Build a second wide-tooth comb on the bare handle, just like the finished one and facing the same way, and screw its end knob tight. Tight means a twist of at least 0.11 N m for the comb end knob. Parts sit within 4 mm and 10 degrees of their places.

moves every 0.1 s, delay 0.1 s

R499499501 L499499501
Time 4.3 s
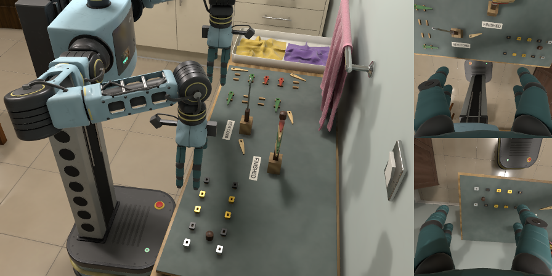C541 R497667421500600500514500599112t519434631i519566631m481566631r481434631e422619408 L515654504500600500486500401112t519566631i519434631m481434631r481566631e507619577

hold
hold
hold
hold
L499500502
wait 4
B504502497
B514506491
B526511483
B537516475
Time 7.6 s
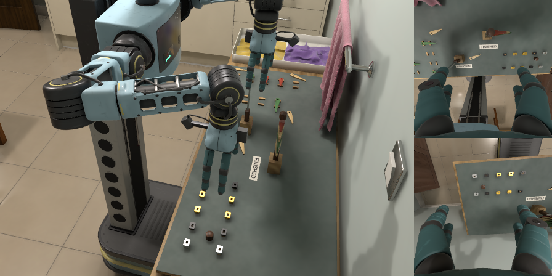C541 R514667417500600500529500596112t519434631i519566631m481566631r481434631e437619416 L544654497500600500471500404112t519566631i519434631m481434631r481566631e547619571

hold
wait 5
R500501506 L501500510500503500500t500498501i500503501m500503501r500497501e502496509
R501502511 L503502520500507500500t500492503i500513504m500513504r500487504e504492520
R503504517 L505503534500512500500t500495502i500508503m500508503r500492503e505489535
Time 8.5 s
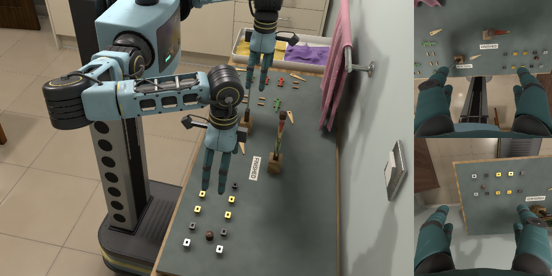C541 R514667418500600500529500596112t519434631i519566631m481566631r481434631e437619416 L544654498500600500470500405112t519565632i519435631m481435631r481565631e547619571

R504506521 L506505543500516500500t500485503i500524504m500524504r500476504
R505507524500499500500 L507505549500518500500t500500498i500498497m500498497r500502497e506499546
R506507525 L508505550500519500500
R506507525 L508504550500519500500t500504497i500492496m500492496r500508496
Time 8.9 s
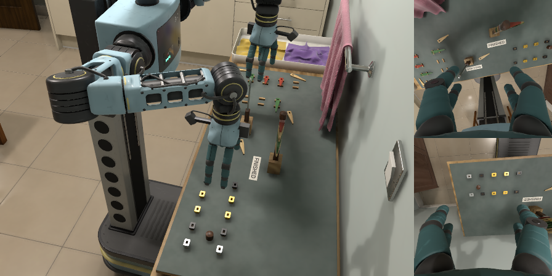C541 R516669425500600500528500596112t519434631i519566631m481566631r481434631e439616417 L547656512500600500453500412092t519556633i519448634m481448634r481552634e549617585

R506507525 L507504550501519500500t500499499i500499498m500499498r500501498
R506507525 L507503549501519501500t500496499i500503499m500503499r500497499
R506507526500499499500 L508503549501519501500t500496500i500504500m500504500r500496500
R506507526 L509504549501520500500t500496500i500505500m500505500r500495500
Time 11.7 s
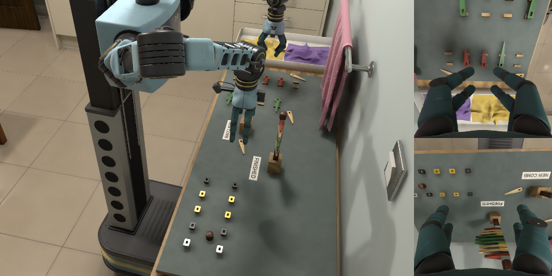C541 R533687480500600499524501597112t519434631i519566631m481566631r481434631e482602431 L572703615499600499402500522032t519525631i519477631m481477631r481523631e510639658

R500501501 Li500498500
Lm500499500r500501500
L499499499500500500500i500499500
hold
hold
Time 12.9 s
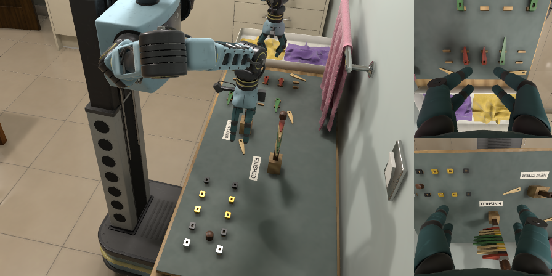C541 R533687481500600500524500597112t519434631i519566631m481566631r481434631e482602431 L573704616500600500403500524035t519525631i519475631m481475631r481525631e509639658

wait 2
R497501493500503500500t500503501i500496502m500496502r500504502
R496503486500507500500t500510503i500484504m500484504r500516504
R494504476500512500500t500504501i500495501m500495501r500505501
R492505470500516500500t500512503i500481504m500481504r500519504
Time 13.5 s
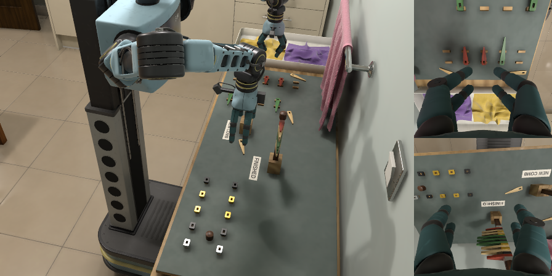C541 R533687478500600500529500596102t519440633i519558634m481558634r481442634e481603430 L573704616500600500403500524035t519525631i519475631m481475631r481525631e509639658

R491506467500519500500t500499498i500504497m500504497r500496497
R491507467500519500500t500504498i500504497m500504497r500496497
R491508467500519500500t500497497i500507496m500507496r500493496
R491508467499519500500t500501499i500496498m500496498r500504498
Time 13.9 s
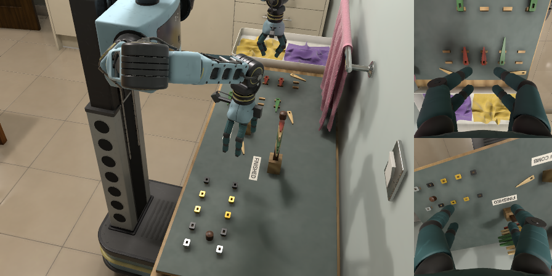C541 R530690468500600500549500587097t519444632i519557632m481557632r481443632e474605425 L573704616500600500403500524035t519525631i519475631m481475631r481525631e509639658

R491508466499520500500t500503499i500497499m500497499r500503499
R492508465499520500500i500491500m500491500r500509500
R492508465499519500500t500505500i500496500m500496500r500504500
R493508464499519500500t500506500i500495500m500495500r500505500
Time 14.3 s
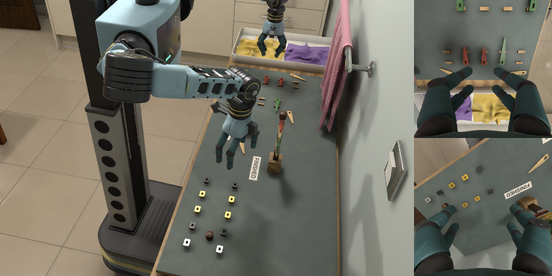C541 R527693456500600500568500574089t519447631i519552631m481552631r481448631e466609421 L573704616500600500403500524035t519525631i519475631m481475631r481525631e509639658

R492508464499519500500t500506500i500496500m500496500r500504500
R492508465499519500500t500505500i500496500m500496500r500504500
R491508466500519500500t500505500i500496500m500496500r500505500
R492508466499520500500t500506500i500490500m500490500r500510500
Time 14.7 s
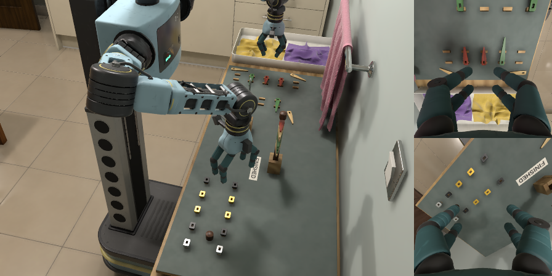C541 R524696444500600500582500557078t519453631i519547631m481547631r481453631e458613417 L573704616500600500403500524035t519525631i519475631m481475631r481525631e509639658

R492508465499520500500t500505500i500495500m500495500r500505500e481519492
R492509464499519500500t500505500i500491500m500491500r500509500
R492512463500519500500t500505500i500496500m500496500r500505500
R491515463499519500500t500505500i500490500m500490500
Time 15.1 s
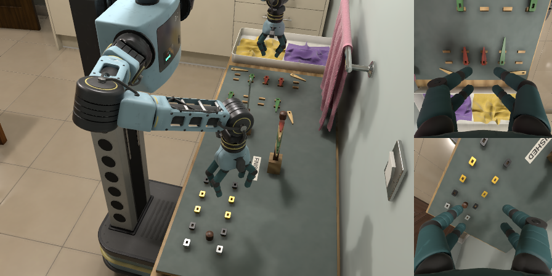C541 R522699432500600500593500536064t519460631i519540631m481540631r481461631e451620414 L573704616500600500403500524035t519525631i519475631m481475631r481525631e509639658

R492517464499519500500t500505500i500495500m500495500r500505500
R491520466499520500500t500505500i500495500m500495500r500505500
R491524467499520500500t500505500i500495500m500495500r500505500
R491527469499519500500t500506500i500495500m500495500r500505500
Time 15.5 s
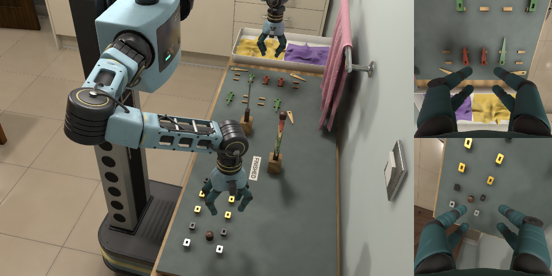C541 R519705420500600500599500513051t519466631i519533631m481533631r481466631e446627413 L572704616500600500403500524035t519525631i519475631m481475631r481525631e509639658

R491531470499519500500t500505500i500495500m500495500r500505500
R491534471499519500500t500505500i500495500m500495500r500505500
R492535472499517500500t500505500i500494500m500494500r500505500
R493532474499515500500t500505500i500494500m500494500r500506500
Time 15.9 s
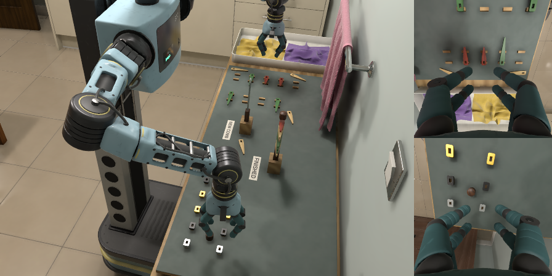C541 R515716409500600500600500491039t519472631i519528631m481528631r481471631e445630413 L572704616500600500403500524035t519525631i519475631m481475631r481525631e509639658

R495525480499512499500t500505500r500506500
R496517487499508499500t500508498i500487496m500487496r500513496
R497509494t500517494i500474489m500474489r500526490
R498504498500502500500t500500501i500501500m500501500r500500501
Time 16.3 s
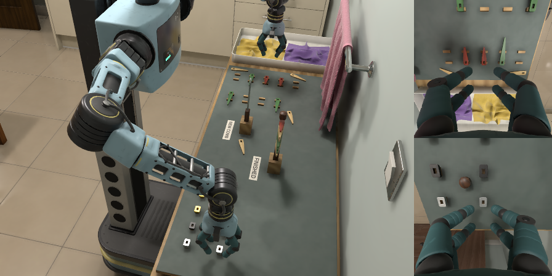C541 R514725403500600499597500477022t519480630i519518630m481518630r481481630e448630412 L573704616500600500403500524035t519525631i519475631m481475631r481525631e509639658

Rt500495502r500493503
hold
hold
R499499500r500497500
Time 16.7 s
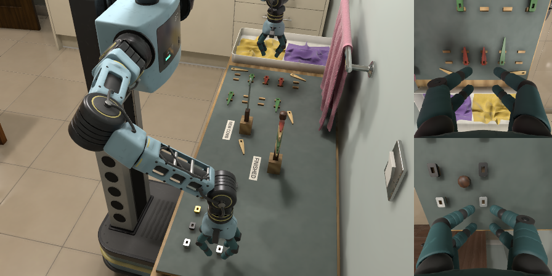C541 R514725402500600500597500476025t519479631i519520631m481520631r481480631e449630412 L573704616500600500403500524035t519525631i519475631m481475631r481525631e509639658

hold
hold
R499499501
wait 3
R499504501
R500508501t500501500i500499500m500499500r500501500
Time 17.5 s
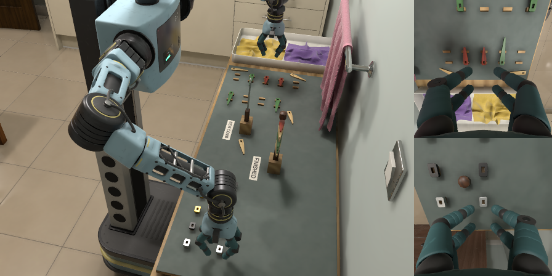C541 R514725402500600500597500476027t519478631i519522631m481522631r481478631e449630412 L572704616500600500403500524035t519525631i519475631m481475631r481525631e509639658

R500512501t500500501
R500514501t500501500
R499515501500500499500
R499515501
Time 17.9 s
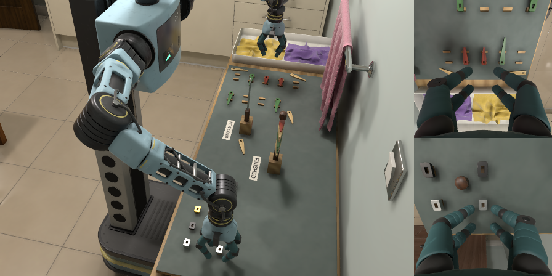C541 R514729403500600500597500476026t519479631i519521631m481521631r481479631e452629413 L573704616500600500403500524035t519525631i519475631m481475631r481525631e509639658

R499512501
R499509501t500499500
hold
R499502500
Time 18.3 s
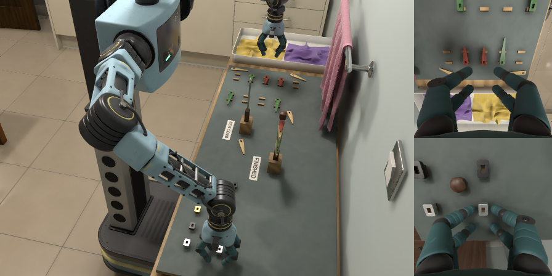C541 R514734403500600500597500476026t519479631i519521631m481521631r481479631e455630413 L572704616500600500403500524035t519525631i519475631m481475631r481525631e509639658

R499500500
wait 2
Rt500505500i500496500m500496500r500504500
hold
Rt500505500i500496500m500496500r500504500
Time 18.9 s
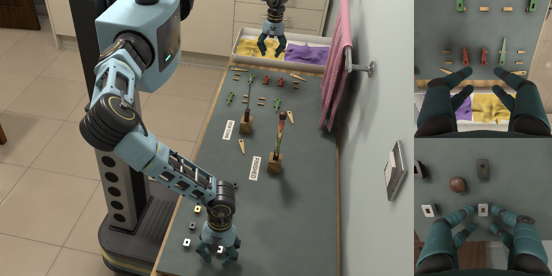C541 R514734403500600500597500476025t519479631i519520631m481520631r481480631e455630413 L572704616500600500403500524035t519525631i519475631m481475631r481525631e509639658

Rt500505500i500496500m500496500r500504500
Ri500496500m500496500r500504500
Rt500503499i500496499m500496499r500505499
Rt500507497i500489496m500489496r500511496
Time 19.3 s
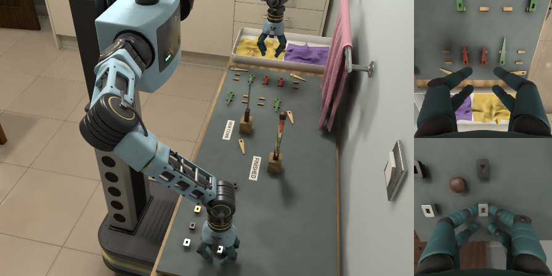C541 R514734403500600500597500476014t519486631i519516631m481515631r481485631e455630413 L572704616500600500403500524035t519525631i519475631m481475631r481525631e509639658

Rt500511495i500482492m500483493r500517493
Rt500511495i500481492m500485493r500515493
Rt500512495i500481492m500489495r500511495
hold
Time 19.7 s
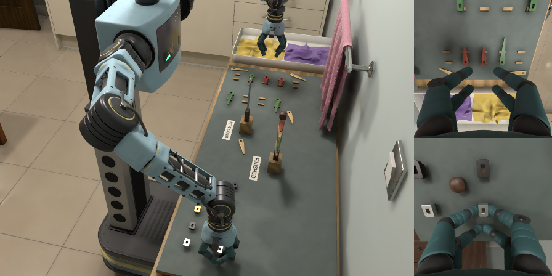C541 R514734403500600500597500476010t519487630i519514630m481506628r481494628e455630413 L572704616500600500403500524035t519525631i519475631m481475631r481525631e509639658

hold
R499495500
R499490500
R499482500
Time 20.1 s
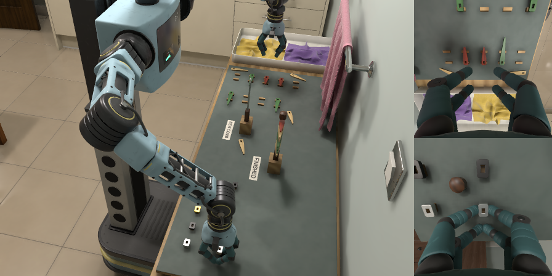C541 R514734403500600500597500476010t519487630i519514630m481506628r481494628e455630413 L573704616500600500403500524035t519525631i519475631m481475631r481525631e509639658

R500474500
R499464500
R499458501
R499457501
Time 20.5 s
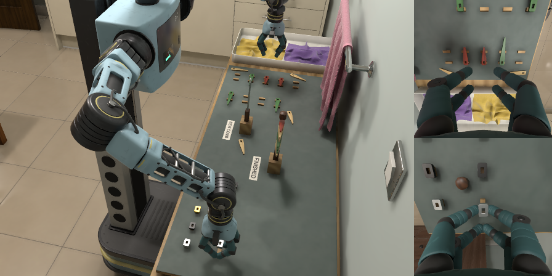C541 R514726403501600499597499476010t519487630i519514630m481506628r481494628e449630412 L572704616500600500403500524035t519525631i519475631m481475631r481525631e509639658

R499461501
R499474501
hold
hold
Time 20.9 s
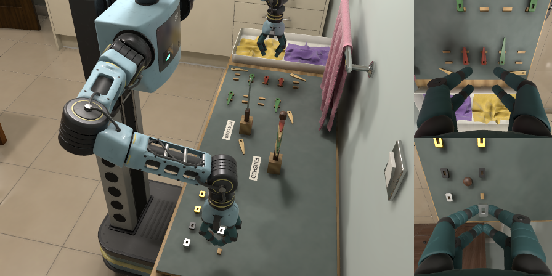C541 R514713403501600499597499476010t519487630i519514630m481506628r481494628e442633413 L572704616500600500403500524035t519525631i519475631m481475631r481525631e509639658

hold
hold
R498499501
hold
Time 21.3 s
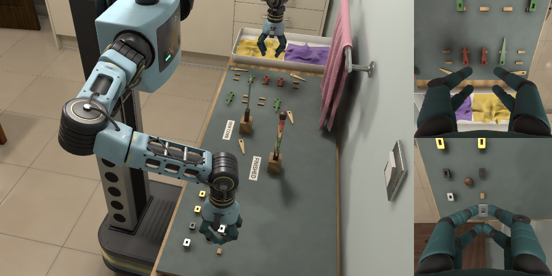C541 R514712403500600500597500476010t519487630i519514630m481506628r481494628e442633413 L573704616500600500403500524035t519525631i519475631m481475631r481525631e509639658

R497498503500501500500
R497496505500503500500
R497495509500505500500
R496494514500507500500e494508501
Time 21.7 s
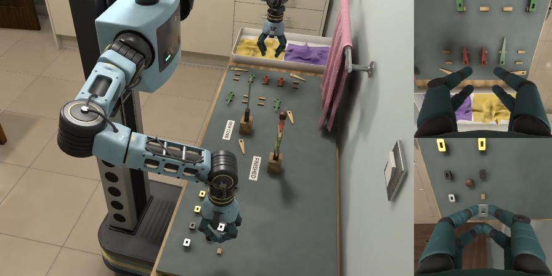C541 R514711404500600500597500474010t519487630i519514630m481506628r481494628e441634413 L573704616500600500403500524035t519525631i519475631m481475631r481525631e509639658

R497491523500509500500
R497491524500509500500e493518501
R500493522500507500500e495528502 Le500503500
R502492524500506500500e500528502
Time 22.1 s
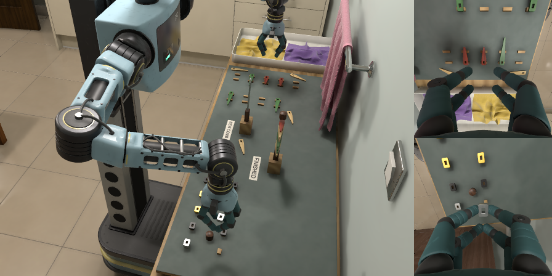C541 R513709411500600499594500465010t519487630i519514630m481506628r481494628e438638413 L572704616500600500403500524035t519525631i519475631m481475631r481525631e509638658

R507489533500505500500e507524501 Le501500500
R510485543e514524501
R513481549501502500500e521527501
R515475553501500500500e528525502
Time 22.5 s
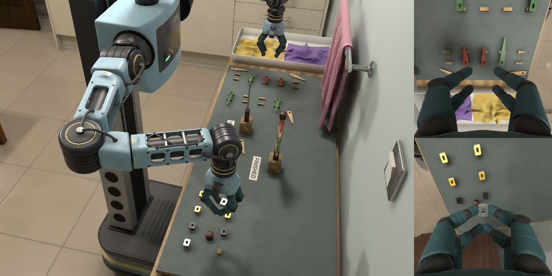C541 R516705422500600499592500460010t519487630i519514630m481506628r481494628e439647414 L572704616500600500403500524035t519525631i519475631m481475631r481525631e509638658

R516472554501498500500t500511496i500480491e535521503
R515468554500496500500e540514503
R513466552500494500500e542507503
R510464548501492500500e542499503
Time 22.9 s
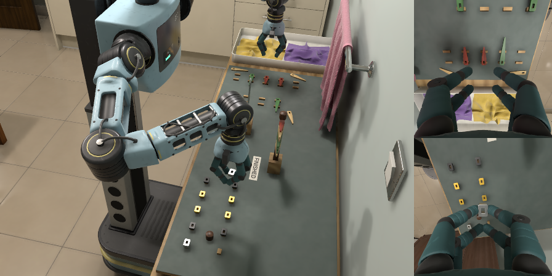C541 R522695440500600499592500462010t519487630i519513630m481506628r481494628e450655414 L573704616500600500403500524035t519525631i519475631m481475631r481525631e509638658

R507463543501492500500e538492504
R504465537501492500500e533486503
R502468530501493500500e527483503
R500472523501494500500e521483502
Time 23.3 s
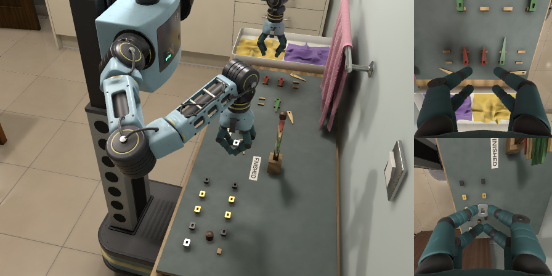C541 R525683455500600499596500471010t519487630i519513630m481506628r481494628e464653415 L573704616500600500403500524035t519525631i519475631m481475631r481525631e509638658

R498477517501495500500
R498483512e510488501
R498489507
hold
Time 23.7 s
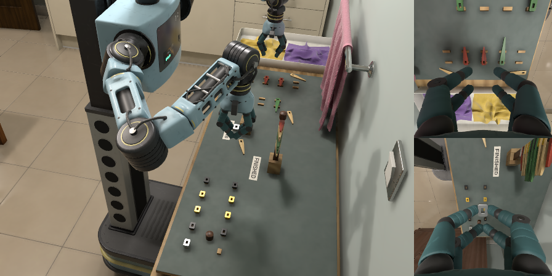C541 R525676461500600499597500476010t519487630i519513630m481506628r481494628e470648415 L573704616500600500403500524035t519525631i519475631m481475631r481525631e509638658

hold
hold
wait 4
R498500499
hold
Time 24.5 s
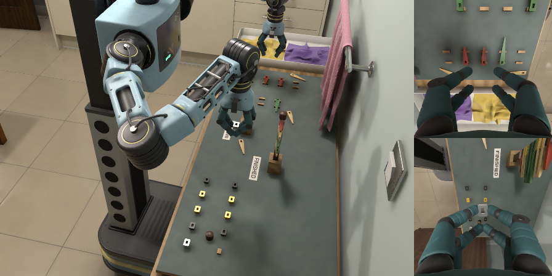C541 R525675461500600500597500476010t519487630i519513630m481506628r481494628e471647415 L573704616500600500403500524035t519525631i519475631m481475631r481525631e509638658

hold
R499500500
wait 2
R501500509e507497502
R503500519e516494505
